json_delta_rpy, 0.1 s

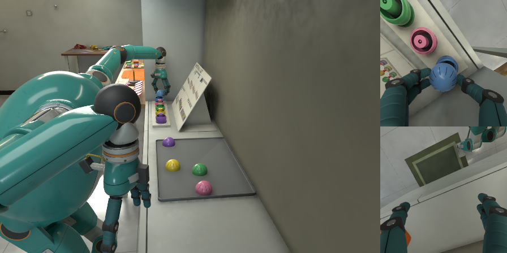R 250 -480 168, 0 0 -100, 36 93 0, 126, tips 0 -75 146, 12 74 147, -12 74 147. L 366 749 81, 0 0 -100, -73 68 0, 46, tips 0 32 145, 12 -31 146, -12 -32 146. Base. Camera 301 -908 543, 14 91 -38, 99 -14 2

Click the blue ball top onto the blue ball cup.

{"left": {"position": {"x": -2.7, "y": 0.7, "z": -3.6}, "rotation": {"roll": -0.3, "pitch": 0.3, "yaw": 0.0}, "grip": 0.24}}
